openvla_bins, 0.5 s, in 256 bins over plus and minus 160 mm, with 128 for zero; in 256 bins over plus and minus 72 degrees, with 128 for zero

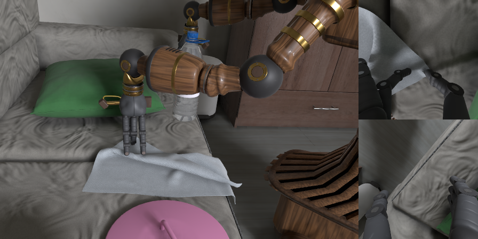R 33 -223 1328, -9 88 46, -61 32 -72, 126, tips 0 -75 145, 23 74 147, 0 74 147, -23 74 147. L -144 51 947, -8 88 46, -20 -47 86, 29, tips 0 24 145, 23 -103 129, 0 -23 147, -23 -101 131. Camera 514, 9 -88 -46

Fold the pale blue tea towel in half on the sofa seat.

128 128 128 128 128 128 255 128 128 128 128 128 128 128 128 128 128 128 128 129 130 127 128 128 128 41 128 125 128 128 128 128 128 132 128 128 129 129
